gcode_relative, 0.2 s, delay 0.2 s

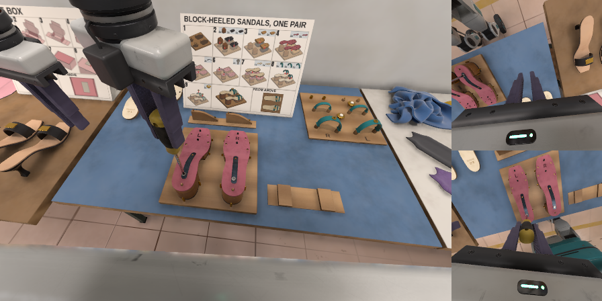R 338 116 232, -1 1 -100, -47 -88 -1, 32. L 410 360 181, 0 0 -100, 26 97 1, 19. Head 3 55. Camera 142 3 470, 58 3 -82, 5 -100 0

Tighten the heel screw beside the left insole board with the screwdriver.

T1 G91 G1 X0.0 Y-0.1 Z3.0 A0.2 B0.1 C-9.3 S0.1
T2 G91 G1 X0.0 Y-0.1 Z0.0
